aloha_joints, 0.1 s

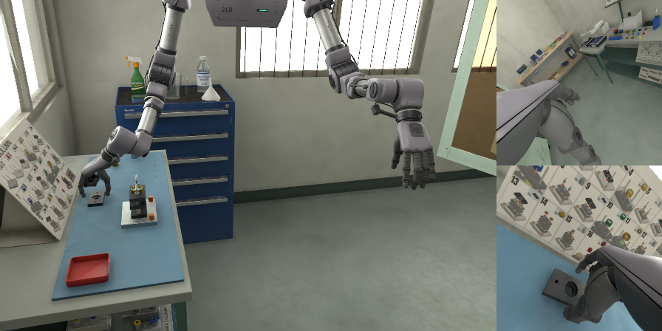R joints -6 15 59 -29 -53 104, 308 -514 35, 0 -1 -100, 10 -99 1, 42, tips 15 8 124, 24 85 126, 5 44 74, -11 40 66, -27 38 59. L joints 21 21 78 22 -63 -5, 593 425 269, 0 0 -100, -100 0 0, 96, tips 15 12 123, 26 -105 124, 5 -106 125, -16 -106 122, -40 -102 103. Torso joints 777. Base. Camera 1528 0 703, -91 2 -41, 0 100 3
[0.370, 0.361, 1.367, 0.390, -1.104, -0.080, 1.00, 0.015, 0.012, 0.123, 0.026, -0.105, 0.124, 0.005, -0.106, 0.125, -0.016, -0.106, 0.122, -0.040, -0.102, 0.103, -0.108, 0.266, 1.027, -0.500, -0.929, 1.813, 0.43, 0.015, 0.008, 0.124, 0.024, 0.085, 0.126, 0.005, 0.044, 0.074, -0.011, 0.040, 0.066, -0.027, 0.038, 0.059, 0.777, 0.000, 0.000, 0.000]

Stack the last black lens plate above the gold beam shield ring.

[0.369, 0.361, 1.367, 0.391, -1.105, -0.080, 1.00, 0.015, 0.012, 0.123, 0.026, -0.105, 0.124, 0.005, -0.106, 0.125, -0.016, -0.106, 0.122, -0.040, -0.102, 0.103, -0.077, 0.257, 0.945, -0.532, -0.883, 1.845, 0.45, 0.015, 0.007, 0.124, 0.024, 0.086, 0.126, 0.005, 0.044, 0.074, -0.012, 0.040, 0.066, -0.027, 0.037, 0.059, 0.777, 0.000, 0.000, 0.000]
